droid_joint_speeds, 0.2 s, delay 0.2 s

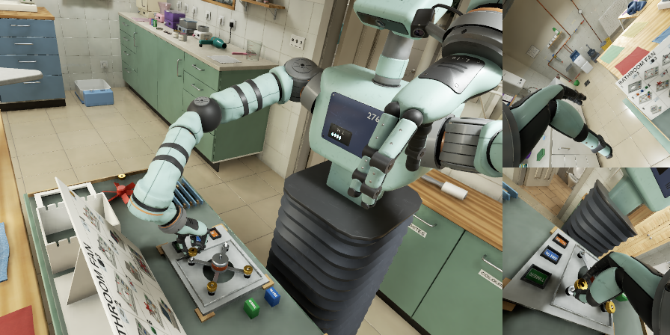R joints 72 28 -78 55 151 -113 -85, 462 -113 919, 0 -1 -100, -94 35 0, 8, tips 13 25 104, 13 53 105, 6 38 53. L joints 106 75 -62 90 124 -110 76, 511 268 1368, 0 0 -100, -100 0 0, 81, tips 13 10 103, 18 -89 104, 3 -90 105. Torso joints 336. Base. Camera 797 367 1512, -62 -60 -51, -75 65 14

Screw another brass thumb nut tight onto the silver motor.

[-0.02, -0.02, 0.00, -0.04, -0.02, 0.01, -0.03, 1.00, 0.000, 0.000, 0.000, 0.000, 0.000, 0.000, 0.000, 0.000, 0.000, 0.00, 0.00, 0.00, 0.00, 0.00, 0.00, 0.00, 0.00, 0.000, 0.000, 0.000, 0.000, 0.000, 0.000, 0.000, 0.000, 0.000, 0.000, 0.000, 0.000, 0.00]
